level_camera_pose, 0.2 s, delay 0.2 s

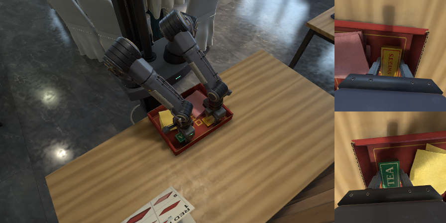R 9 902 448, 0 100 0, -55 0 84, 49. L 156 906 541, 0 100 0, 55 0 -84, 49. Base. Camera 1706, -7 83 55, 100 8 0
R502725362500600500445500584049 L539726385500600500555500416049 B500500500

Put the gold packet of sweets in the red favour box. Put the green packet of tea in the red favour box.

R502726362500600500445500584060 L539726385500600500555500416060
